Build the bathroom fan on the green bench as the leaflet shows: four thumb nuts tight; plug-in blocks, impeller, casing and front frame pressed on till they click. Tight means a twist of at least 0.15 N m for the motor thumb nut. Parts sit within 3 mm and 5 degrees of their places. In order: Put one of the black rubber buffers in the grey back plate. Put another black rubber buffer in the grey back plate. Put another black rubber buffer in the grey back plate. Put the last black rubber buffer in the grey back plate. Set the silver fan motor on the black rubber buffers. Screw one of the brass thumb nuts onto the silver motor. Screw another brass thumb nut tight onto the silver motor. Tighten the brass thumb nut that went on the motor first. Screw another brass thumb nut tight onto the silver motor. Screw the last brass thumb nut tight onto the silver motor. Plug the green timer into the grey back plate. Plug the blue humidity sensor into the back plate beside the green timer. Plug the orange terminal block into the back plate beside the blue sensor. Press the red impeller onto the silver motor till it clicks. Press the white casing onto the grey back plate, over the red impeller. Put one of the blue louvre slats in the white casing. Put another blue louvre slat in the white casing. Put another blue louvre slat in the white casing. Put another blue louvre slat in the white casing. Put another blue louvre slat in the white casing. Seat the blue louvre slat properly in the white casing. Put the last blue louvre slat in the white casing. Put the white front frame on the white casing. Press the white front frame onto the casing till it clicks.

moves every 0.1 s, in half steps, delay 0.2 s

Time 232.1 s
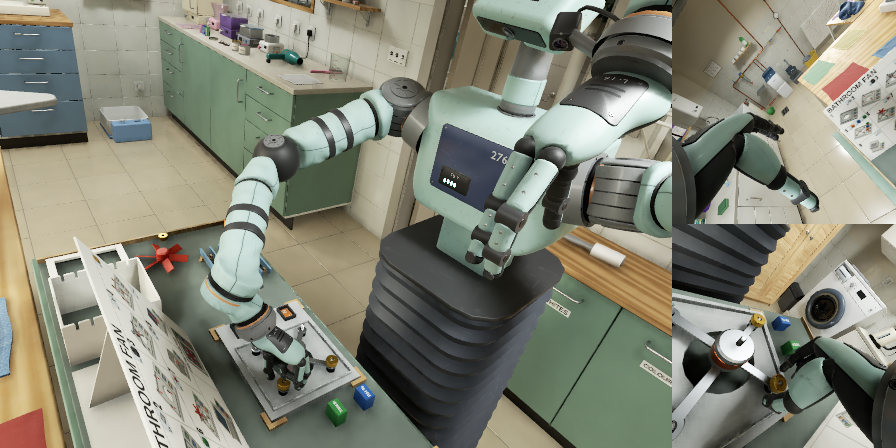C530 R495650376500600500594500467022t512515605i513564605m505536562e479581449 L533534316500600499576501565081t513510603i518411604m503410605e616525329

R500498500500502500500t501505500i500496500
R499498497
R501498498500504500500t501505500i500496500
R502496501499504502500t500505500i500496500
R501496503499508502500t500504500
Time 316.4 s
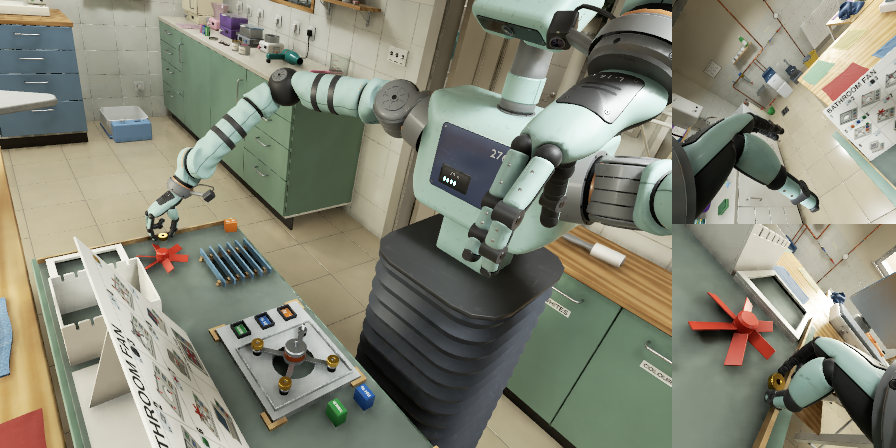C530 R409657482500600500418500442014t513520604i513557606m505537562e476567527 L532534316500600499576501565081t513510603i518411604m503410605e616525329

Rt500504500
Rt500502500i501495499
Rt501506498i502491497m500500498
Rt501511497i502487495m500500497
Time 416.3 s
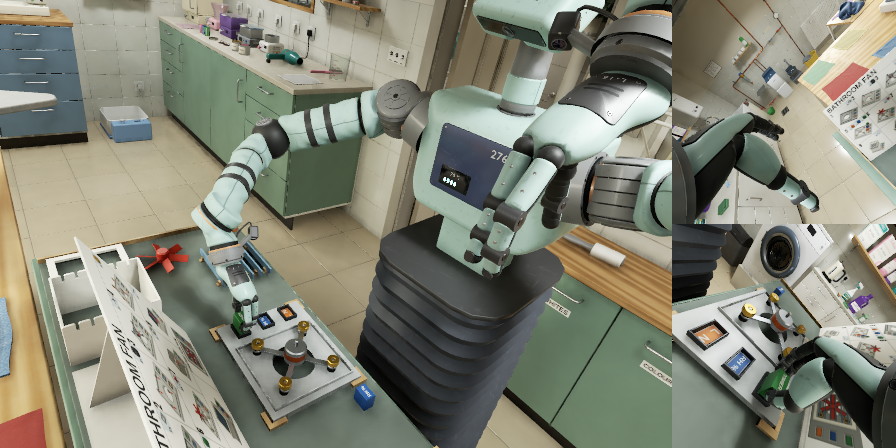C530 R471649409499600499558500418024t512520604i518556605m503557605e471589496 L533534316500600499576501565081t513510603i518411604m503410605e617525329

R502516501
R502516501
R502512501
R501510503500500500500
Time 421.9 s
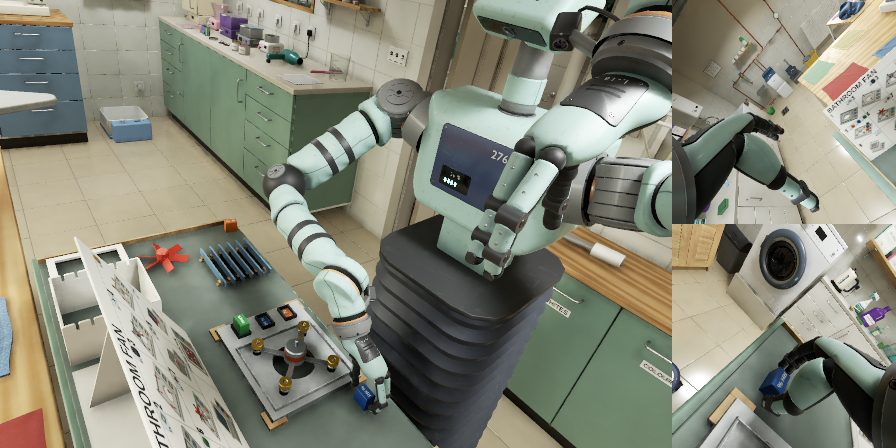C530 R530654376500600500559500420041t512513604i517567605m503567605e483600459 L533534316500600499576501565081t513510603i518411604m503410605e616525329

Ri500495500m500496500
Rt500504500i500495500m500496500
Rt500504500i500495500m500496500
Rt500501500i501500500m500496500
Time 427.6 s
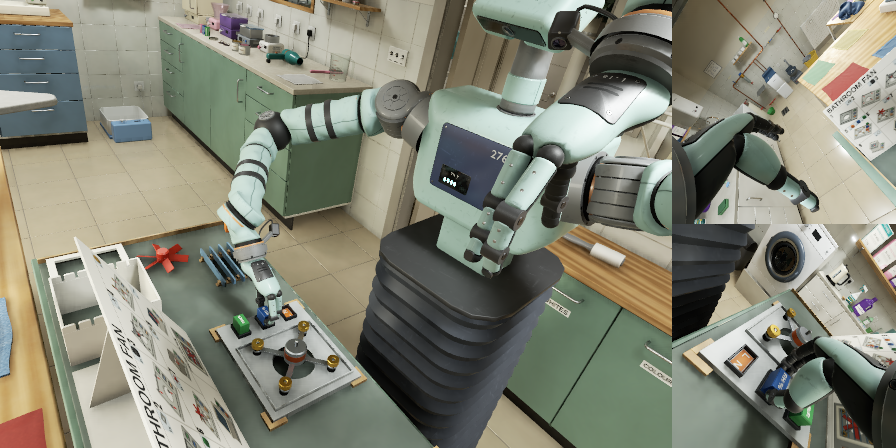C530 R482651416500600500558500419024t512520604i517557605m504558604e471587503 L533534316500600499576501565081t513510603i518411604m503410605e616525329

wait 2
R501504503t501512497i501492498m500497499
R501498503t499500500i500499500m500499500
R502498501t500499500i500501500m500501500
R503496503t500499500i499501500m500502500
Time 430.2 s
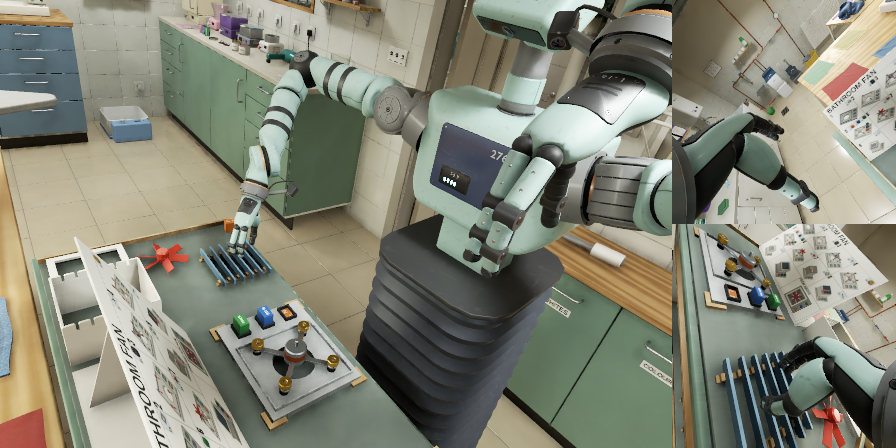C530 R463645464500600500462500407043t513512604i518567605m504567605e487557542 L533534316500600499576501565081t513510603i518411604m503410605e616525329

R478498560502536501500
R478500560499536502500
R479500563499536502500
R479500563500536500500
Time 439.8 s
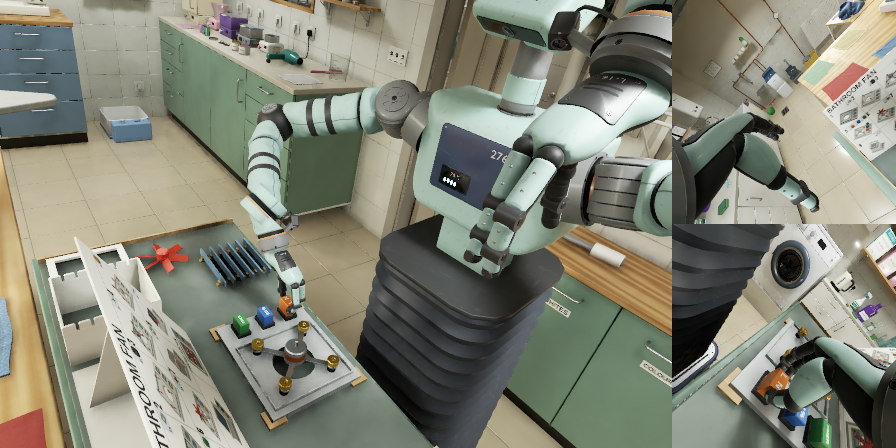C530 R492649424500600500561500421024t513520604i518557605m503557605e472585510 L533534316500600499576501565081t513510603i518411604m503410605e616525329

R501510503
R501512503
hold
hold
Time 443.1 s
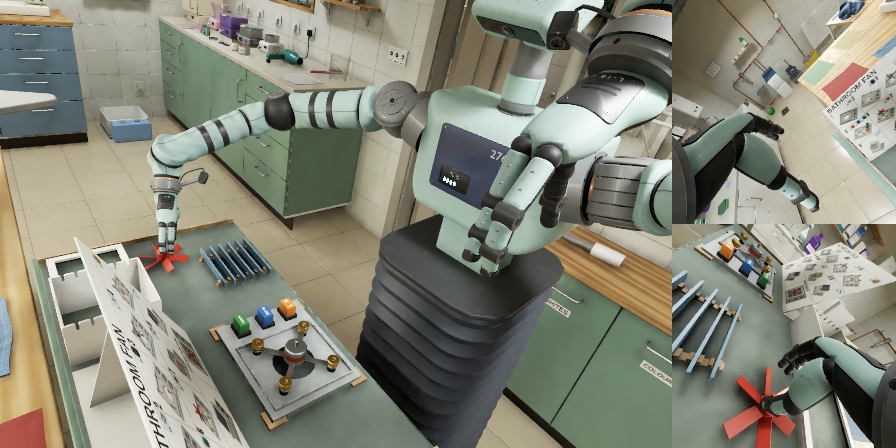C530 R422646460501600499513499401043t513512605i518567605m503567605e474580519 L532534316500600499576501565081t513510603i518411604m503410605e616525329

R500504500
hold
hold
hold
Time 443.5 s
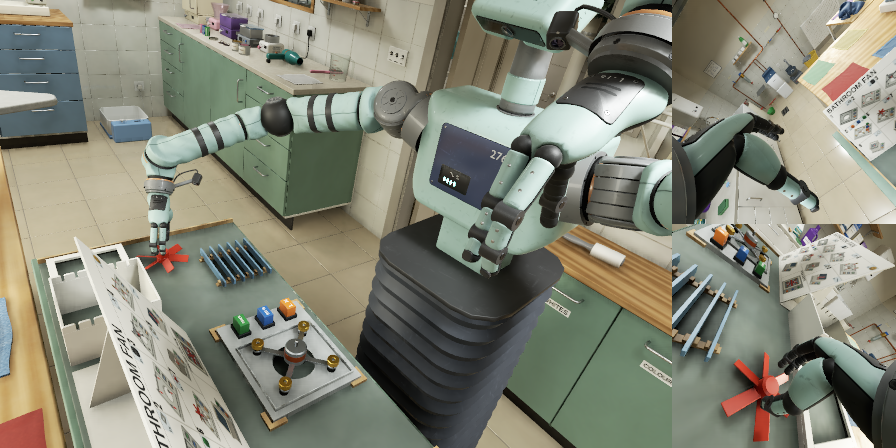C530 R416649462501600500510500400043t513512605i518567605m503567605e473582515 L532534316500600499576501565081t513510603i518411604m503410605e616525329

R504498502
hold
R502502501t500498500i499502500m500502500
R503510499
R503514499
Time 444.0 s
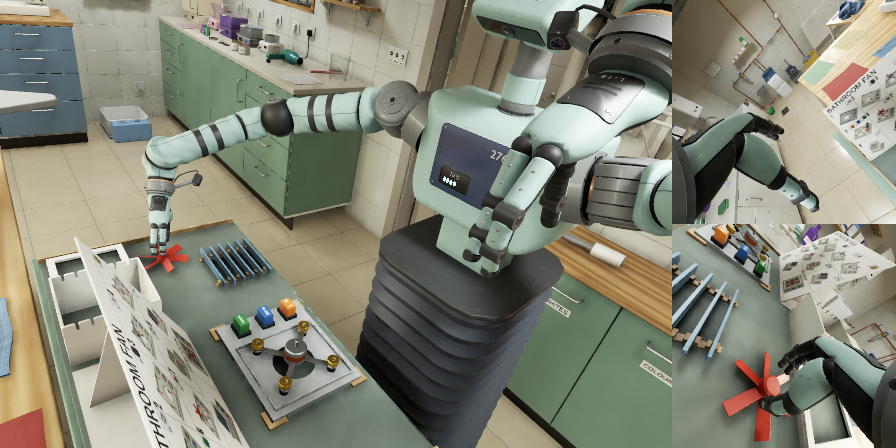C530 R417649462500600500510500400043t513512605i518567605m503567605e473582516 L533534316500600499576501565081t513510603i518411604m503410605e616525329

R502514501
R502510501
R502504501e495498491
hold
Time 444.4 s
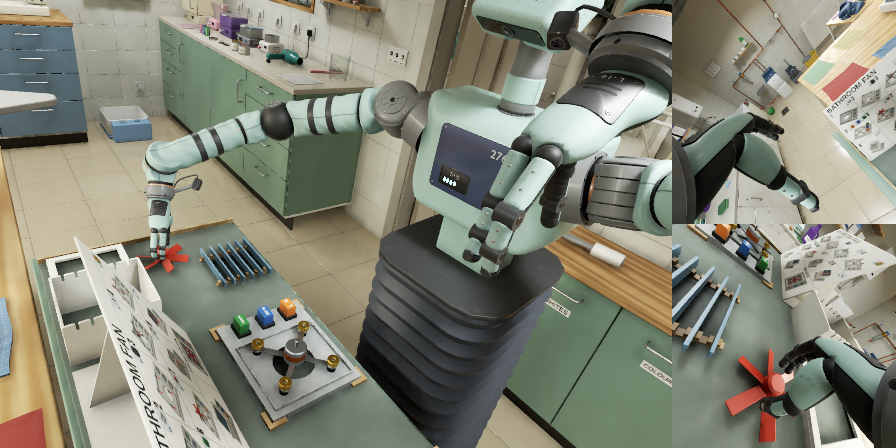C530 R416653462500600500510500400046t513510605i517569605m503568605e473585514 L533534316500600499576501565081t513510603i518411604m503410605e616525329

hold
hold
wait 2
R504496500
hold
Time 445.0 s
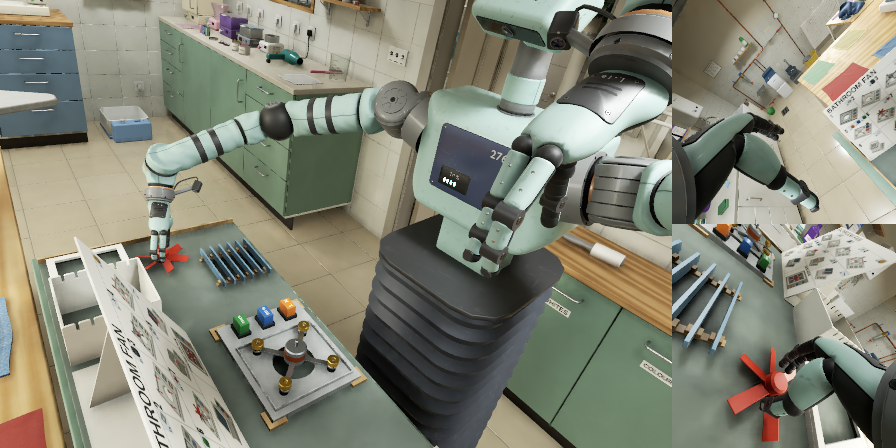C530 R416654462500600500510500400046t513510605i517569605m503569605e473584513 L533534316500600499576501565081t513510603i518411604m503410605e616525329

hold
Rt500503500i500497500m500497500
Rt500505500i500495500m500495500
Rt500505500m500495500
R503496499t500505500i500495500m500495500
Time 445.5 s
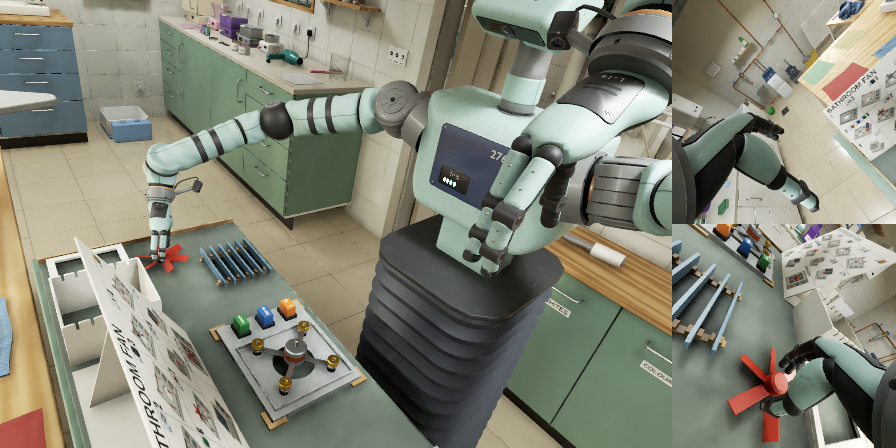C530 R417654462500600500510500400044t513511605i517567605m503567605e473584514 L533534316500600499576501565081t513510603i518411604m503410605e616525329

Rt500504500i500495500m500495500
Rt500504500i500495500m500495500
Rt500504500i500495500m500495500
Rt500504500i500495500m500495500
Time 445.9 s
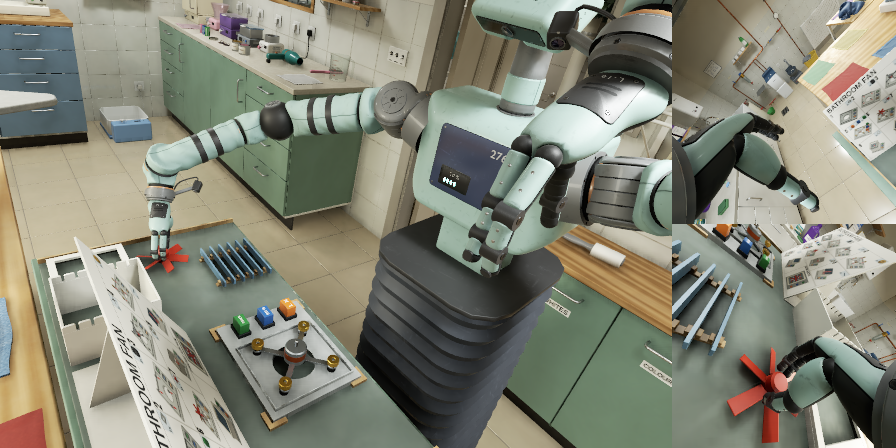C530 R417654462500600500510500400033t513516605i517562605m503561605e473584513 L533534316500600499576501565081t513510603i518411604m503410605e616525329

Rt500504500i500495500m500495500
Rt500505500i500495500m500499500
Rt500502500i500499500m500499500
Rt501511497i500493498m500496498
Rt502521494i500487496m500492497
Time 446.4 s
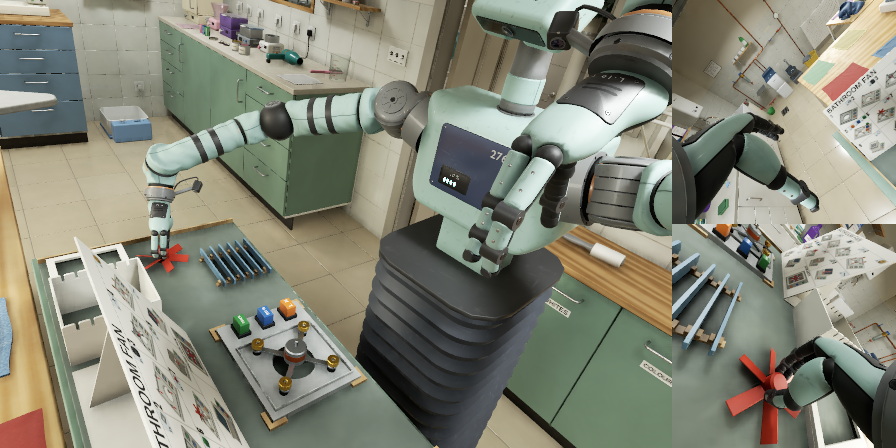C530 R417653462500600500510500400023t513520605i517555606m503556606e473584513 L533534316500600499576501565081t513510603i518411604m503410605e616525329

Rt501519494i500488496
Rt501520494i499487496m501491497
R504494500
R511484494
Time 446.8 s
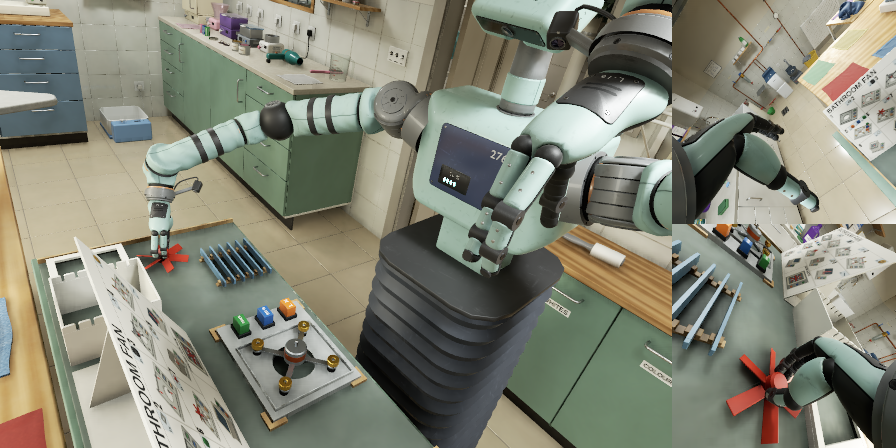C530 R417654462500600500510500400021t513522605i518555605m503555605e473584513 L532534316500600499576501565081t513510603i518411604m503410605e616525329

R519472487m500492497
R537472470
R558476453t502521493i500487495
R571478444t502524492i500485495m501491497
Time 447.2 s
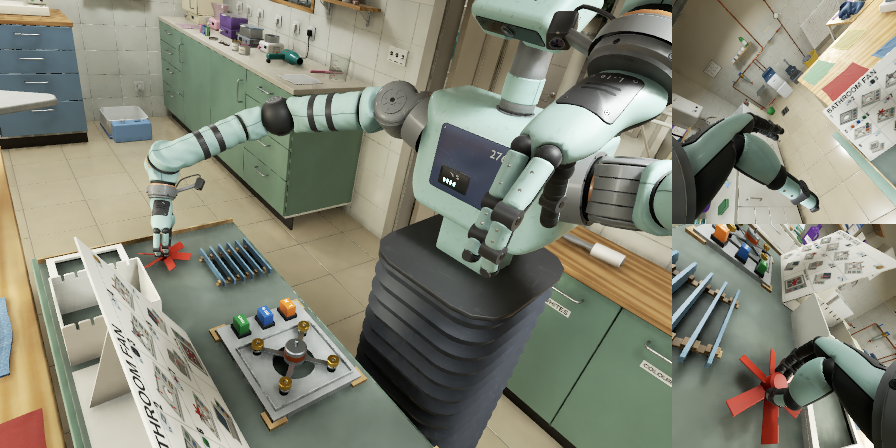C530 R419650460500600500510500400021t513522605i517554605m503555605e473582516 L532534316500600499576501565081t513510603i518411604m503410605e616525329

R578478438t502526490i499483494m501490496
R580476437t503527490
R580476437m500489496
R578476436i500482493e491482490
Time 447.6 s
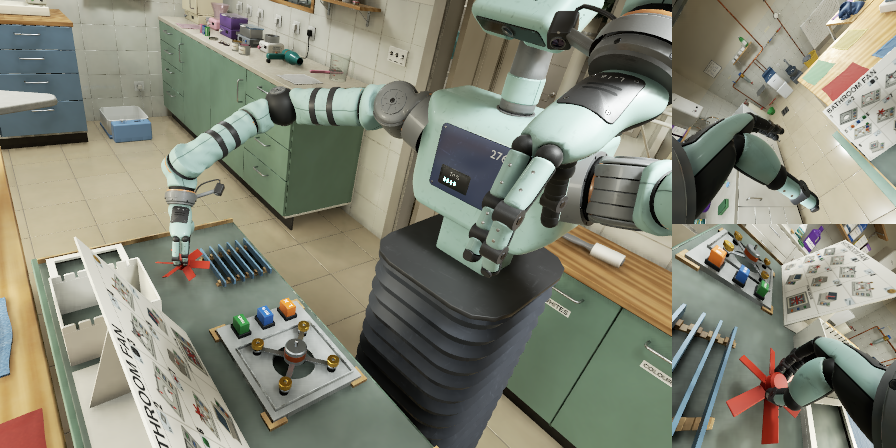C530 R434646447500600501510501400020t513522604i517554605m504555605e474577521 L533534316500600499576501565081t513510603i518411604m503410605e616525329

R578478436e488484482
R578476436
R578476436
R578478436
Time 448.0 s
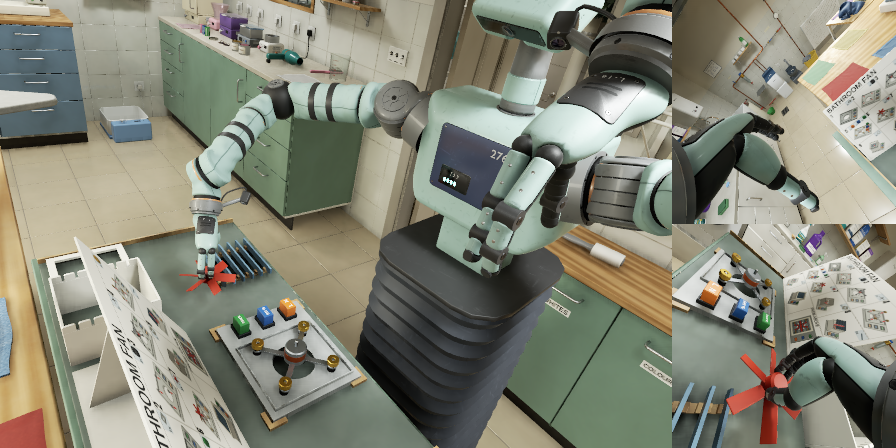C530 R451642433500600500509500400020t513522605i518554605m503555606e473573520 L533534316500600499576501565081t513510603i518411604m503410605e616525329

R578478436
R578476438
R577478440
R578478438
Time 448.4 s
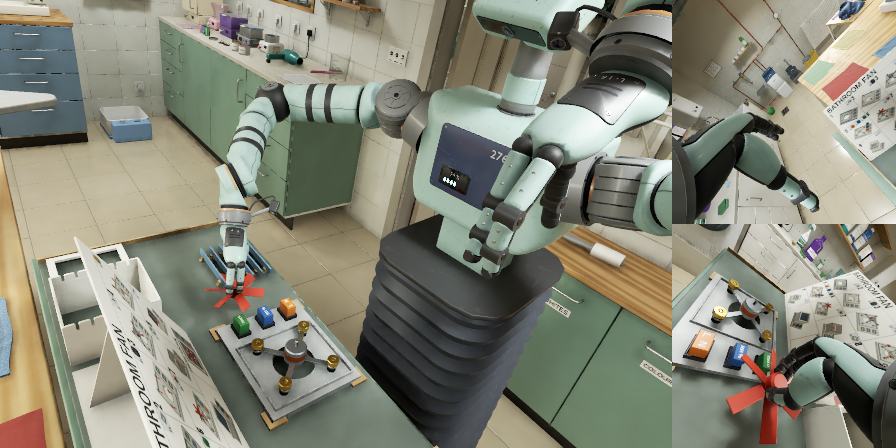C530 R466638420500600500510500400019t513522605i519553605m503555606e470573513 L533534316500600499576501565081t513510603i518411604m503410605e616525329

R578478438
R578478438
R575480439t501524491i498486495m501490496
R567488447t501525490i498485494
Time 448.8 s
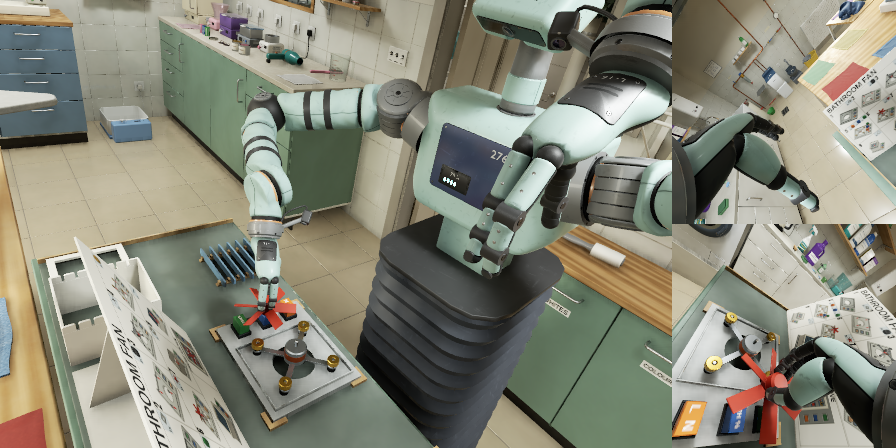C530 R485633405500600500510500400019t513522605i519553605m503555606e468577501 L533534316500600499576501565081t513510603i518411604m503410605e616525329

R556498457t501519494i499489496m501492497
R535510474t501519494
R515518491
R504516500
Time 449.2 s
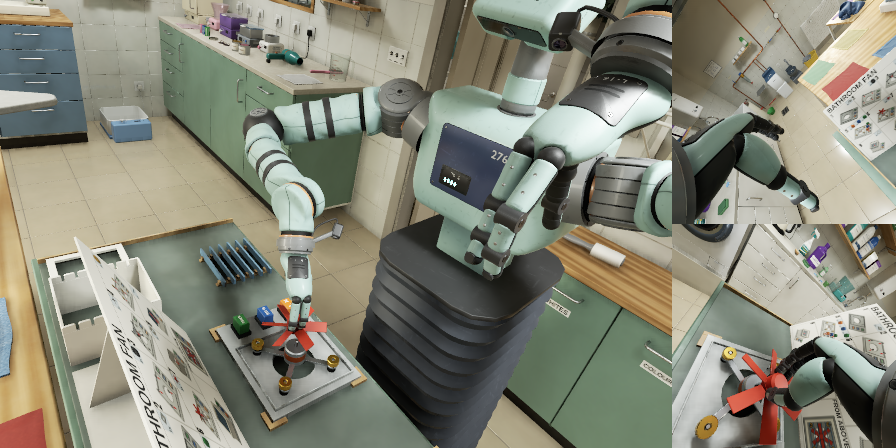C530 R497632394500600500510500400020t513522604i518553605m502555606e468581486 L533534316500600499576501565081t513510603i518411604m503410605e616525329

R501510503
hold
hold
hold
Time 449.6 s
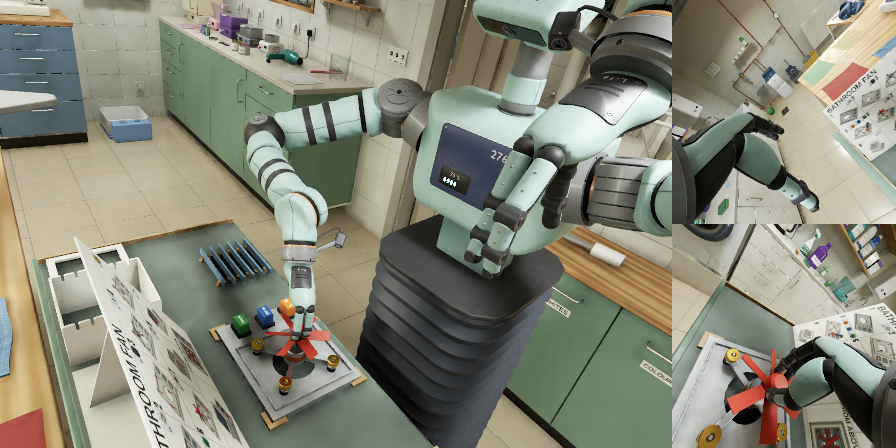C530 R499636393500600500510500400020t513522604i518553605m503555606e469584484 L533534316500600499576501565081t513510603i518411604m503410605e617525329

hold
hold
hold
R498498504
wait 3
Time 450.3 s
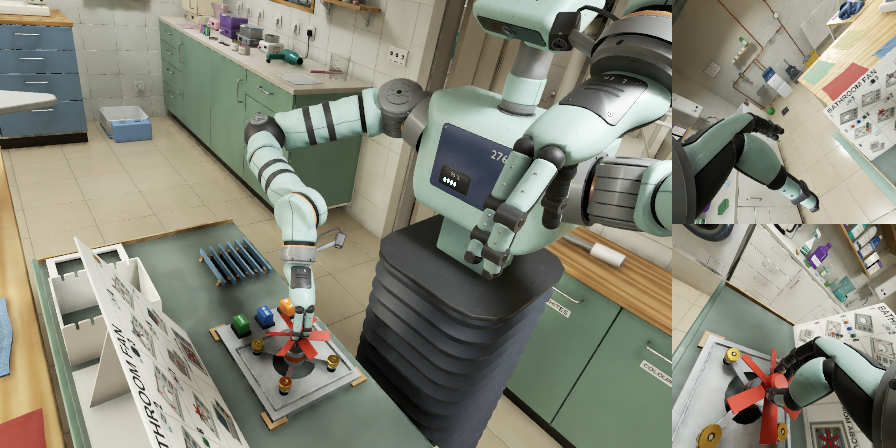C530 R499636393500600500510500400020t513522604i518553605m503555606e469584484 L533534316500600499576501565081t513510603i518411604m503410605e616525329

R502498501499496502500
R502498501497492503500
R501498503497492503500
R501498503
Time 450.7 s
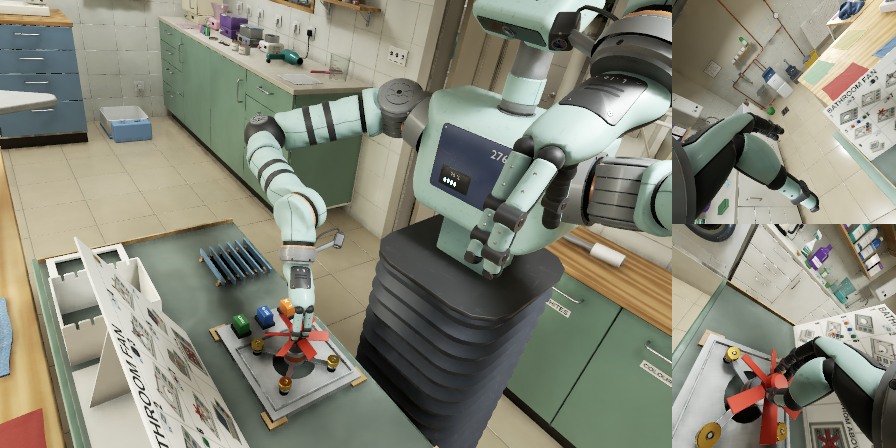C530 R499636393499600500512500401020t513522604i518553605m503555606e469584484 L533534316500600499576501565081t513510603i518411604m503410605e616525329

R501502503499498502500
R502508501
R502510501
R501510503
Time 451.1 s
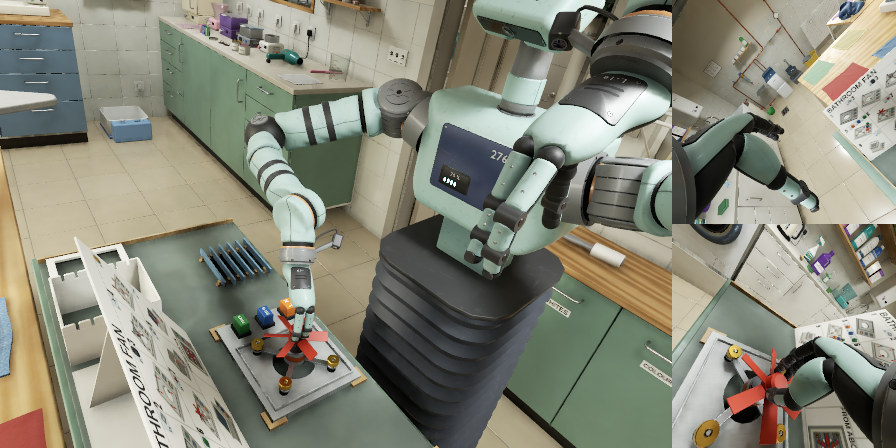C530 R498637393498600498515499401020t513522604i518553605m503555606e469585485 L533534316500600499576501565081t513510603i518411604m503410605e616525329

R501510503m502491496
R501510503
R499510502
R499508502
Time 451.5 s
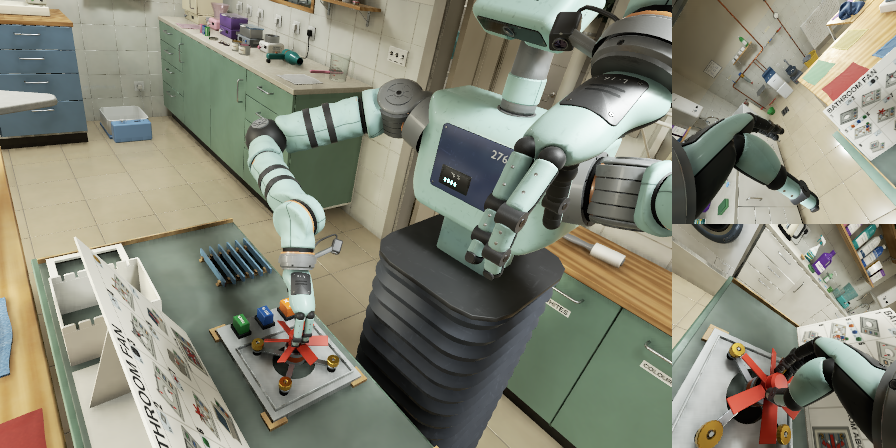C530 R499640393498600498515499401020t513522604i518553605m503555606e470586485 L533534316500600499576501565081t513510603i518411604m503410605e616525329

Rt501521494i498488496
Rt501523492i498486495m500490496
Rt502526491i498484495m500489496
R498504504t502527490i499484494
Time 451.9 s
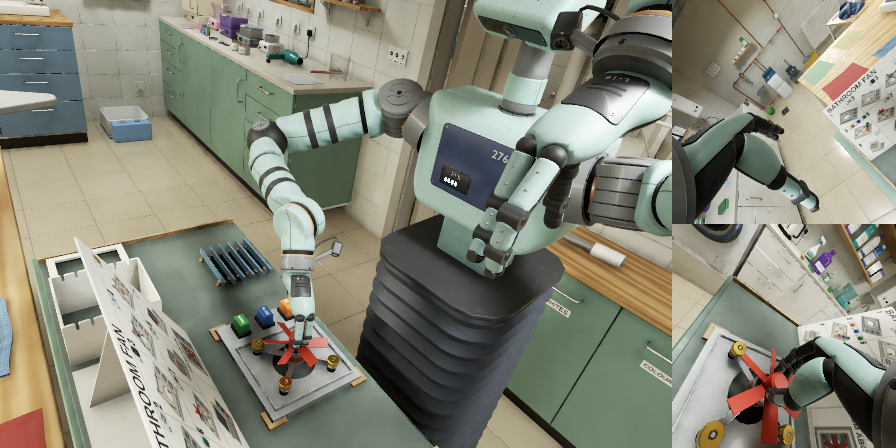C530 R499641393498600498515498401020t513522604i518553605m504555605e470587485 L533534316500600499576501565081t513510603i518411604m503410605e616525329

Rt502521493i499488496m501491497
R498500504t501507499i500496499m501497499
R498496504t500499500i500501500m500501500
Rt500498500i500501500m500501500
R499496502t500498500i499501500m500501500
R501488503t500498500i499502500m500502500
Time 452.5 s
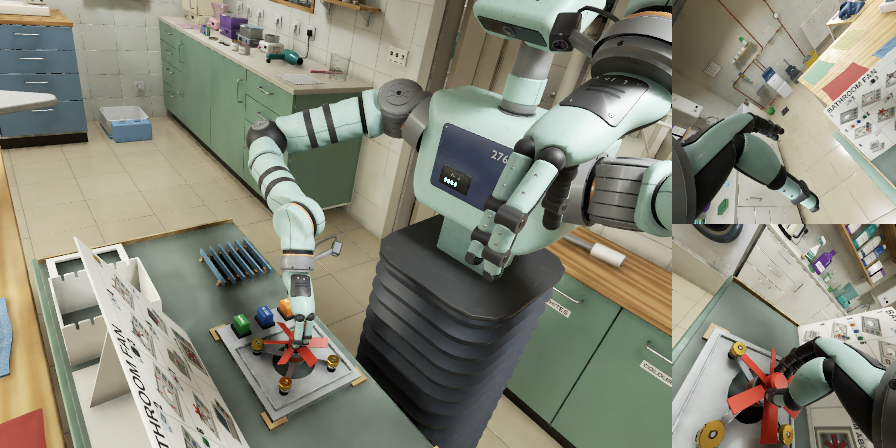C530 R499640393498600498515499401023t513521605i519555605m503557606e470587485 L533534316500600499576501565081t513510603i518411604m503410605e616525329

R501478503t500495500i499506500m500506500
R501478503t500491499i500512499m500510499
R501484503t500493500i500510500
R502490501i500505500m500505500
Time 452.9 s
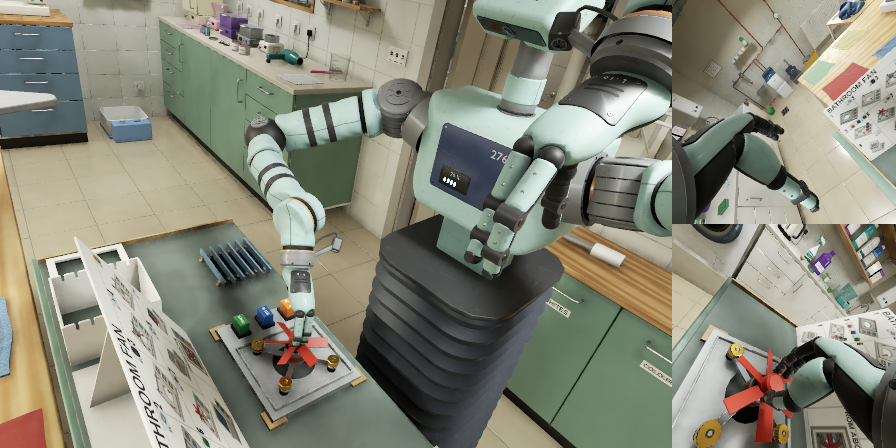C530 R499638393498600498515498401028t513518605i518558606m503559606e469586485 L533534316500600499576501565081t513510603i518411604m503410605e616525329

R502494501
hold
hold
R501492503 L503492503
R501478503e502482501 L503478503e499482502
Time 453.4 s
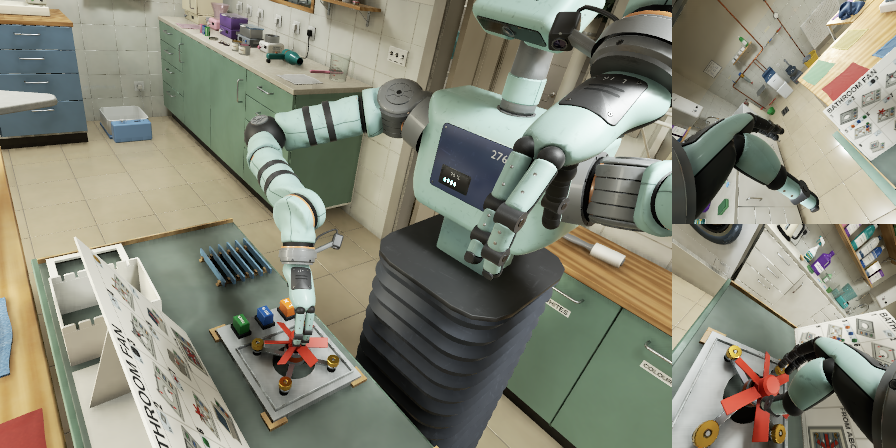C530 R499637393498600498515499401044t513511605i518567605m503568605e469585485 L533534316500600499576501565081t513510603i518411604m503410605e616525329

R502462501e504464500 L502462505e500464504
R502450501e504450500 L502450505e499454506
R503446503e504450500 L503446503e495454507
R501452503e504454502 L501450503e496456505
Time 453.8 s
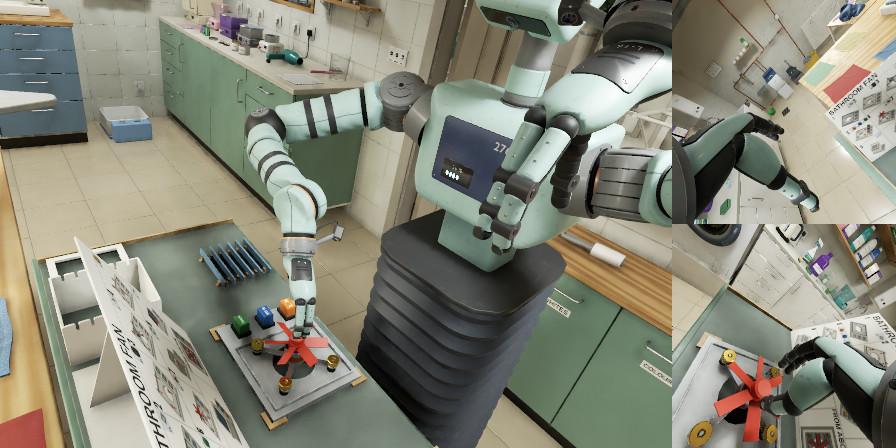C530 R498631393498600498515498401044t513511605i518567605m503568605e469580485 L533528316499600499576501565081t513510603i518411604m503410605e617521330

R501460503e504458500 L499458502e498460504
R501464503e504462500 L499464502e499464502
R500464500e504464500 L500466500e500464500
R502472501e506468501 L500472500e503466499
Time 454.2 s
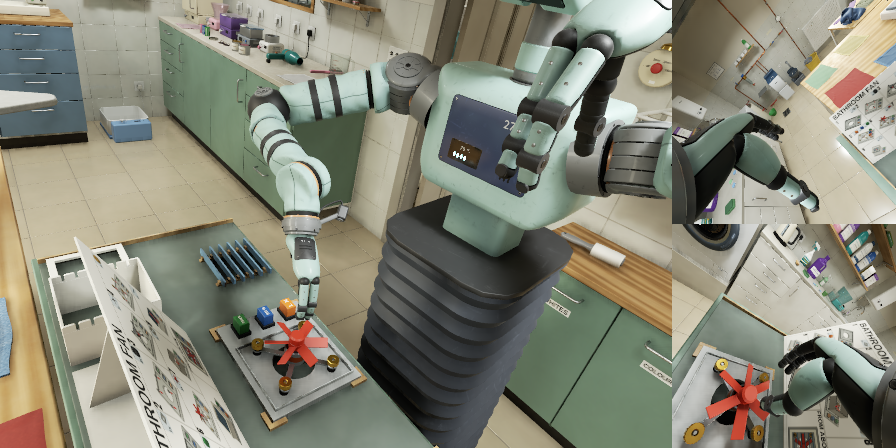C530 R499621393498600498515499401044t513511605i518567605m503568605e470570485 L533518316500600499576501565081t513510603i518411604m503410605e616511331

Re504482500
hold
R501500503
hold
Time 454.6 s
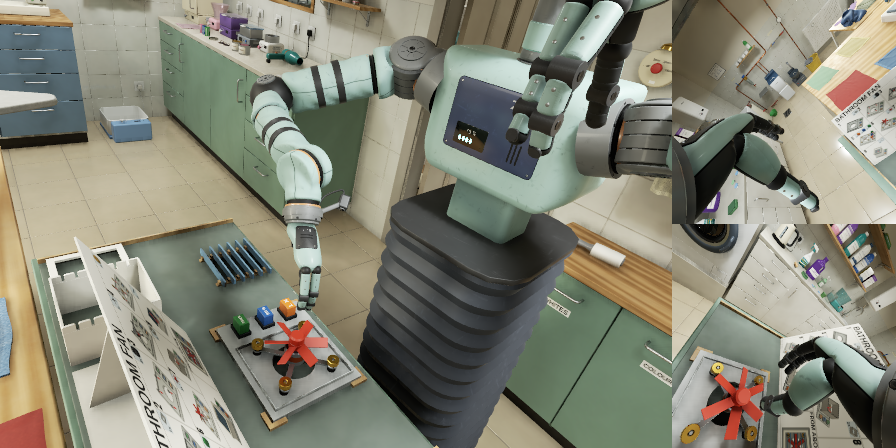C530 R499617393498600498515499401044t513511605i518567605m503568605e471563485 L533514316500600499576501565081t513510603i518411604m503410605e617504331

hold
R491482505497504501500t500504500i500497500m500497500 L499510508500506500500
R480474511497508501500t500506500m500498500 L497526512500514500500
R461488518495518502500t501520496i500488498m500493498 L494540515500524500500
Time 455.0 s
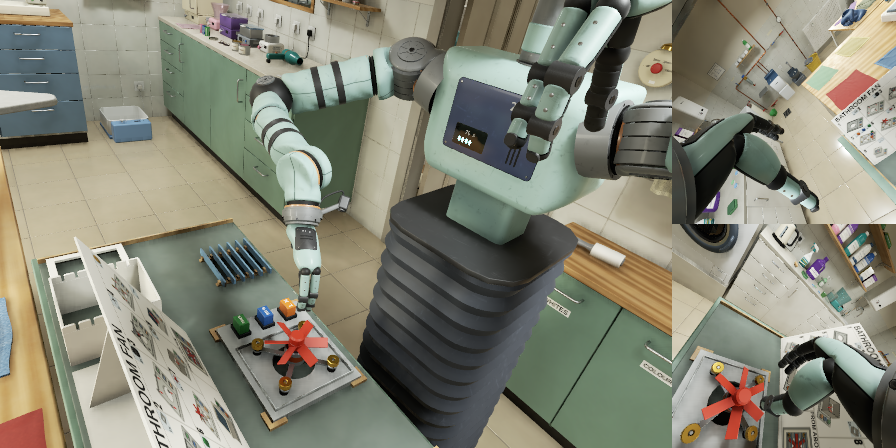C530 R498616393498600498515498401044t513511605i518567605m503568605e471563485 L532514316500600499576501565081t513510603i518411604m503410605e617504331

R441506524492526503500t500503500i500497500m500498500 L490554518500530500500
R426514529489532504500t499496500i500501500m500499500 L487564520500534500500
R421516531489534504500 L486570522500536500500
R421516531489534504500 L486570522502536501500
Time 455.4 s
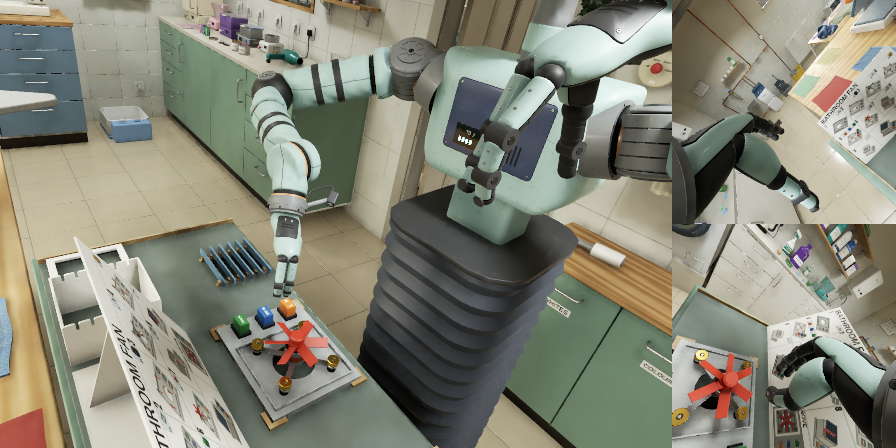C530 R488616397496600494499494400027t513522604i518560605m503563605e471563492 L530525319500600499587500549081t513510603i518411604m503410605e619510329

R421518531489534504500 L486570522502536501500
R421518531489536506500 L487570520500536500500
R422518529489536506500 L487570520500538500500
R422518529489536504500 L487570520502538501500
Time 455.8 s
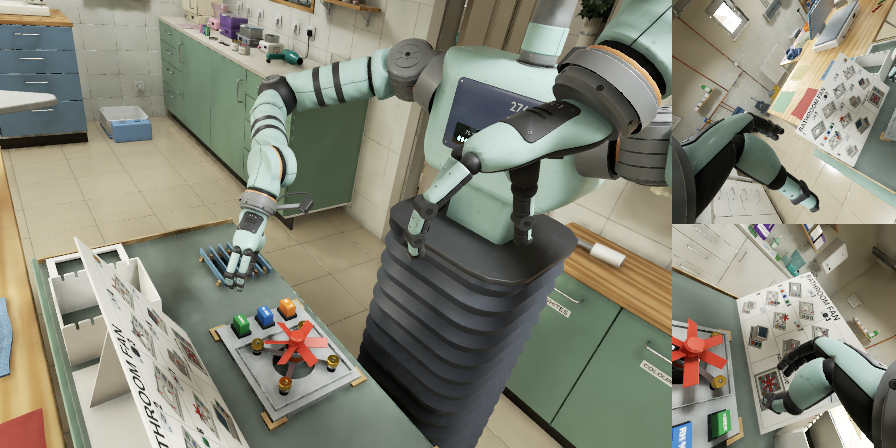C530 R470620403491599488474486405035t512515604i518563605m503563605e473566502 L527542323500600499597500523081t513510603i518411604m503410605e620519326

R421518531489534504500 L486572522502536501500
R421518531489534506500 L486572522500536500500
R422518529489536506500 L487572520500536500500
R422516529489536506500 L487570520500536500500
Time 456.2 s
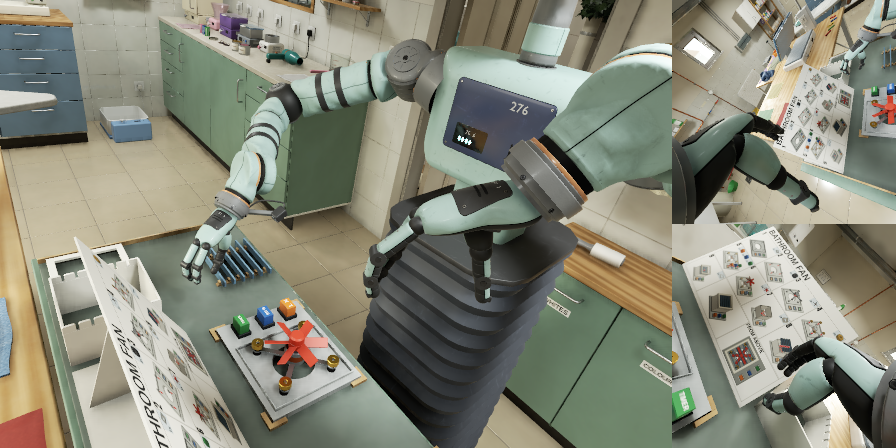C530 R452624409484597483450477416036t512515604i518563605m503563605e476572508 L523558327500600500600500495081t513510603i518411604m503410605e618530324

R424516530489536506500 L487570520500536500500
R431516527489532504500 L487570520500538500500
R440514522491528505500 L487570520500538500500
R456514516494520504500 L487572520500536500500
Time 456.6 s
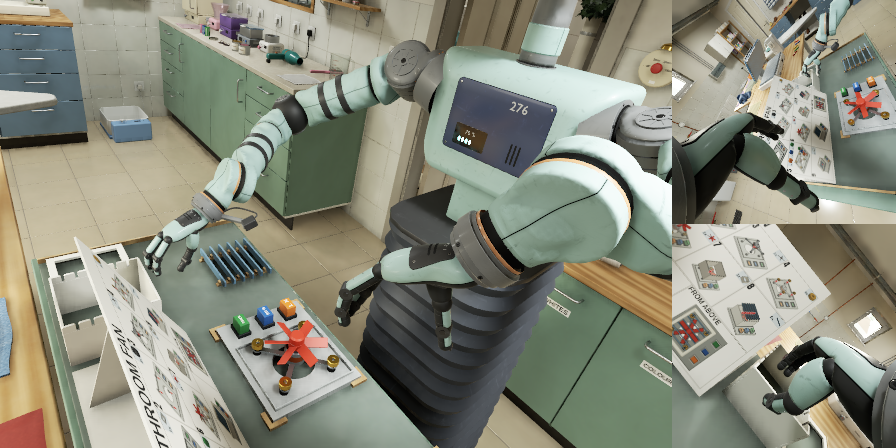C530 R434629415477595480431470434036t512515604i518563605m503563605e480578510 L520574332500600500594500467081t513510603i518411604m503410605e614541324

R474516510497514503500e506512487 L489570521500536500500
R489512504 L489564521500534500500
R500506500 L490556518500528500500
L494540513499520502500
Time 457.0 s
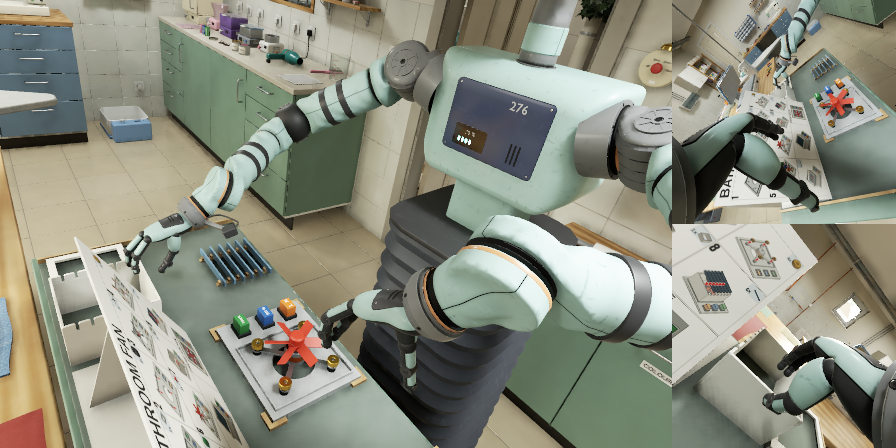C530 R426632418473594480424466445036t512515604i518563605m503563605e482582508 L517589335500600500583500445081t513510603i518411604m503410605e607552326

L498526510499514502500
R502496501 L499514506500508500500
L499504502500504500500
L501500503
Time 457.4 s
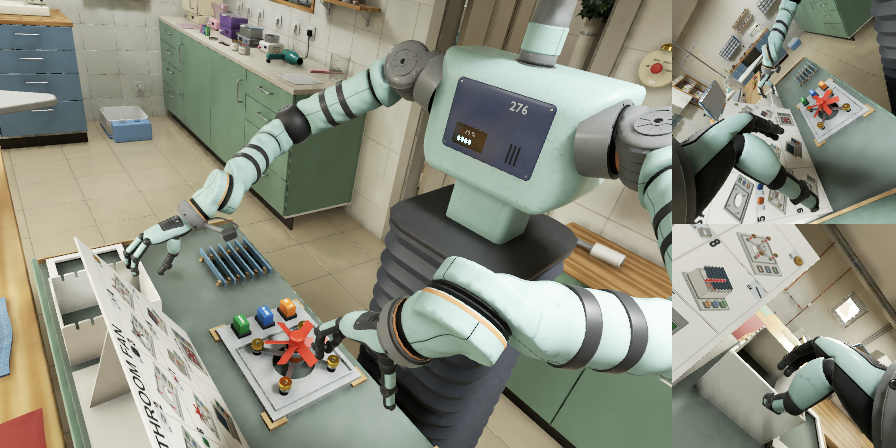C530 R425633418472594480424466446036t512515604i518563605m503563605e483583507 L515599338500600500572500431081t513510603i518411604m503410605e602558329

hold
hold
L502496501
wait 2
L504494502
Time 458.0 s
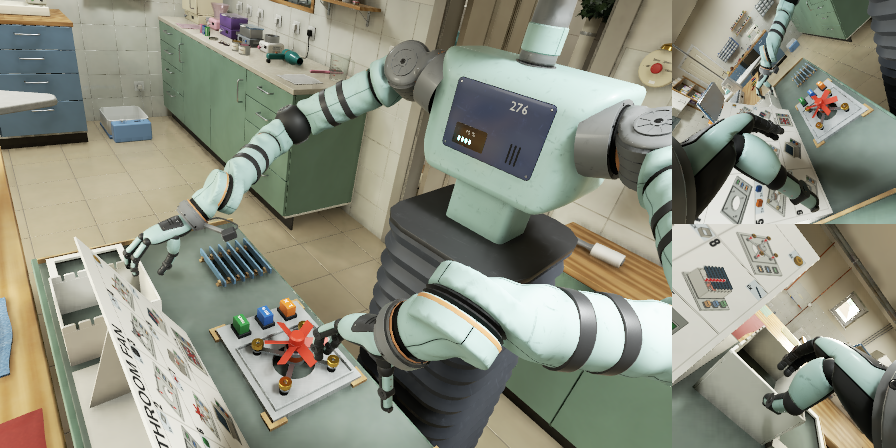C530 R425633418472594480424466445036t512515604i518563605m503563605e483583507 L515600339500600500571500430081t513510603i518411604m503410605e602559329

hold
hold
hold
R502510501
R500524500
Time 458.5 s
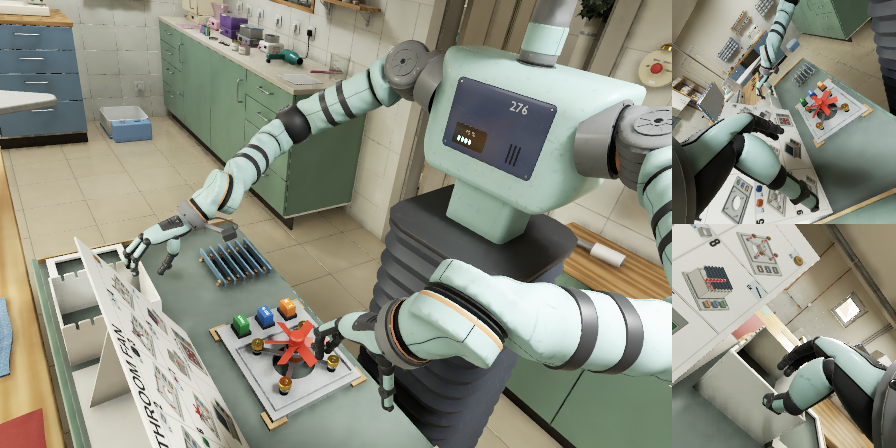C530 R425633418472594480424466445036t512515604i518563605m503563605e483583507 L515600339500600500571500430081t513510603i518411604m503410605e602559329

R500530500
R502532501
R502530501
R502524501
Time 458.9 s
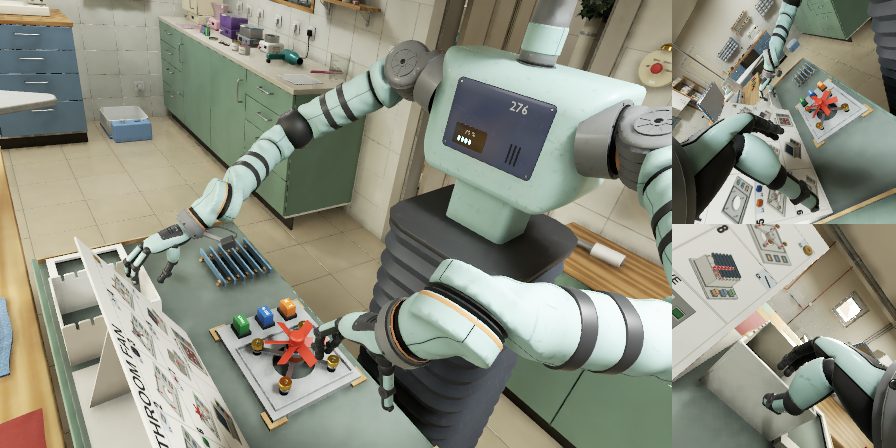C530 R425639418472594480424466445036t512515604i518563605m503563605e484585505 L515600339500600500571500430081t513510603i518411604m503410605e602559329

R502516501
R504508502
R504502502
hold
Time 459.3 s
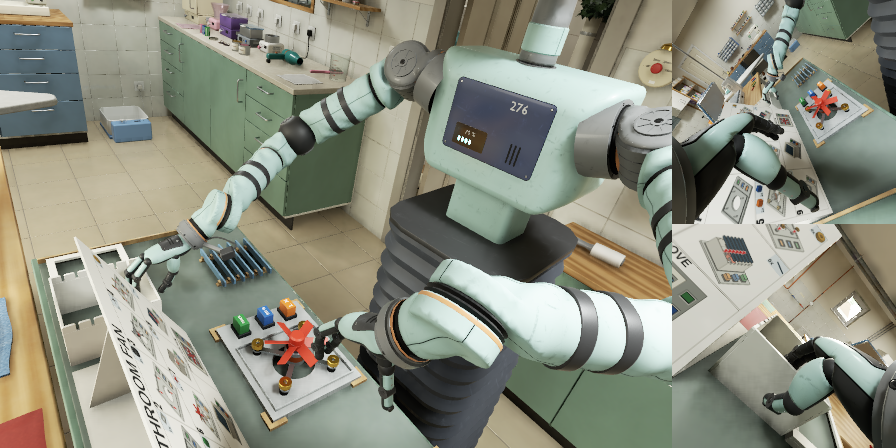C530 R425644418472594480424466445036t512515604i518563605m503563605e486588503 L515600339500600500571500430081t513510603i518411604m503410605e602559329

hold
hold
Rt502511500i500488500m500488500
Rt503525498i501488501m500486500
Rt503525497i500487500m500485499
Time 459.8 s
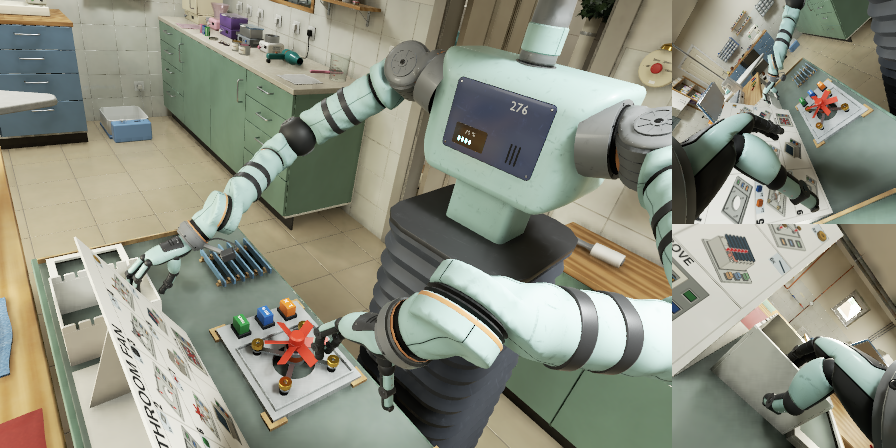C530 R425645418472594480424466445035t512516604i518563605m503563605e486589503 L515600339500600500571500430081t513510603i518411604m503410605e602559329

Ri499487497m500488497
Rt502513496i499490497
Rt502517493i499489496m501488494
Rt502522489i499484494
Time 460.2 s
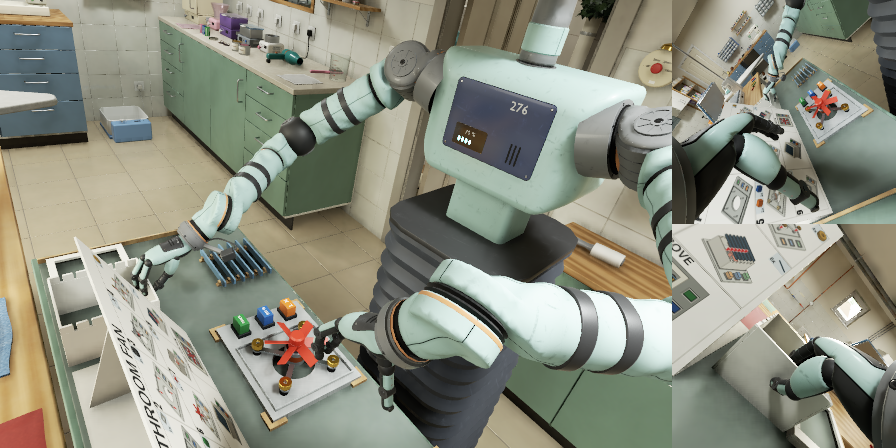C530 R425645418472594480424466445000t515536604i518548605m503548605e486589503 L515600339500600500571500430081t513510603i518411604m503410605e602559329

Rt503527485i499482492
Rt503530480i499480490
Rt504532477i498480489
Rt504534474
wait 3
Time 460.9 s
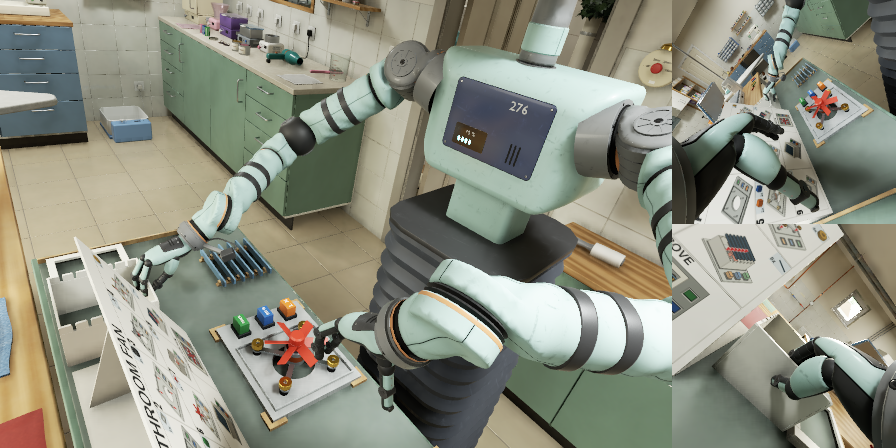C530 R425645418472594480424466445000t515538602i520548605m504548605e486589503 L515600339500600500571500430081t513510603i518411604m503410605e602559329

hold
R503494499
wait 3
R505482502
R508466506
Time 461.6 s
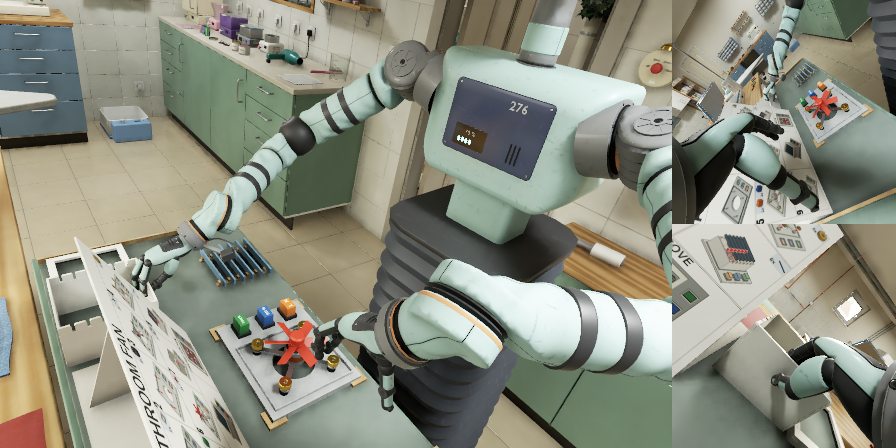C530 R425645418472594480423466446000t516539602i521549605m504549605e486589503 L515600339500600500571500430081t513510603i518411604m503410605e602559329

R520460515 L504496502
R534458528
R547456538e506486555
R557458545e512484562
